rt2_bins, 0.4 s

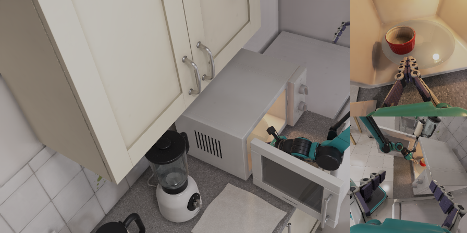R 242 -407 341, 71 39 -59, 53 -85 8, 116. L 635 -312 19, 51 -66 -55, -74 -66 11, 0. Camera 906 881 1471, 1 -71 -70, -98 15 -16

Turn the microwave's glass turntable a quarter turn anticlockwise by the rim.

0 128 128 128 128 128 128 0 109 118 128 128 128 122 255
